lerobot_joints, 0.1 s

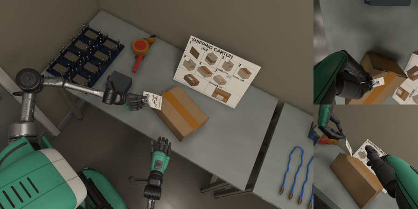R joints 15 41 -15 132 40 -43 7, 502 -96 973, 51 35 -79, 64 46 62, 0, tips 55 104 75, 21 110 122, 4 111 124, -13 109 121, -32 103 103. L joints 124 53 -122 109 -106 41 38, 623 158 1000, 88 -43 -20, 16 -13 98, 0, tips 14 -39 124, 21 -49 125, 4 -52 124, -12 -47 121, -28 -49 110. Torso joints 229. Base. Camera 242 -241 2122, 33 26 -91, 74 -66 8
{"right_j1.pos": 15.3, "right_j2.pos": 40.8, "right_j3.pos": -14.9, "right_j4.pos": 132.3, "right_j5.pos": 39.6, "right_j6.pos": -43.4, "right_j7.pos": 7.4, "right_grip.pos": 0, "right_thumb_x.pos": 55.2, "right_thumb_y.pos": 103.7, "right_thumb_z.pos": 74.8, "right_index_x.pos": 21.3, "right_index_y.pos": 110.1, "right_index_z.pos": 122.5, "right_middle_x.pos": 4.1, "right_middle_y.pos": 111.1, "right_middle_z.pos": 124.5, "right_ring_x.pos": -13.0, "right_ring_y.pos": 109.5, "right_ring_z.pos": 120.7, "right_little_x.pos": -32.3, "right_little_y.pos": 103.4, "right_little_z.pos": 102.7, "left_j1.pos": 123.9, "left_j2.pos": 53.0, "left_j3.pos": -121.5, "left_j4.pos": 108.6, "left_j5.pos": -105.8, "left_j6.pos": 40.6, "left_j7.pos": 37.8, "left_grip.pos": 0, "left_thumb_x.pos": 14.4, "left_thumb_y.pos": -39.2, "left_thumb_z.pos": 124.2, "left_index_x.pos": 20.5, "left_index_y.pos": -49.1, "left_index_z.pos": 125.1, "left_middle_x.pos": 3.7, "left_middle_y.pos": -52.3, "left_middle_z.pos": 124.0, "left_ring_x.pos": -11.8, "left_ring_y.pos": -46.8, "left_ring_z.pos": 120.9, "left_little_x.pos": -27.6, "left_little_y.pos": -49.1, "left_little_z.pos": 109.5, "t1.pos": 229.0, "forward.pos": 0.0, "left.pos": 0.0, "turn_left.pos": 0.0}

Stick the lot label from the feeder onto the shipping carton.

{"right_j1.pos": 18.4, "right_j2.pos": 42.8, "right_j3.pos": -17.0, "right_j4.pos": 126.5, "right_j5.pos": 46.4, "right_j6.pos": -38.6, "right_j7.pos": 2.2, "right_grip.pos": 0, "right_thumb_x.pos": 55.9, "right_thumb_y.pos": 103.3, "right_thumb_z.pos": 74.7, "right_index_x.pos": 21.7, "right_index_y.pos": 110.6, "right_index_z.pos": 122.4, "right_middle_x.pos": 4.2, "right_middle_y.pos": 111.1, "right_middle_z.pos": 124.4, "right_ring_x.pos": -13.0, "right_ring_y.pos": 109.6, "right_ring_z.pos": 120.6, "right_little_x.pos": -33.1, "right_little_y.pos": 104.7, "right_little_z.pos": 101.5, "left_j1.pos": 122.4, "left_j2.pos": 49.7, "left_j3.pos": -120.8, "left_j4.pos": 102.3, "left_j5.pos": -93.5, "left_j6.pos": 37.7, "left_j7.pos": 22.2, "left_grip.pos": 0, "left_thumb_x.pos": 17.1, "left_thumb_y.pos": -50.2, "left_thumb_z.pos": 120.4, "left_index_x.pos": 20.4, "left_index_y.pos": -46.9, "left_index_z.pos": 124.0, "left_middle_x.pos": 4.0, "left_middle_y.pos": -50.2, "left_middle_z.pos": 123.1, "left_ring_x.pos": -11.8, "left_ring_y.pos": -46.7, "left_ring_z.pos": 120.8, "left_little_x.pos": -27.4, "left_little_y.pos": -49.5, "left_little_z.pos": 109.5, "t1.pos": 230.6, "forward.pos": 0.0, "left.pos": 0.0, "turn_left.pos": 0.0}
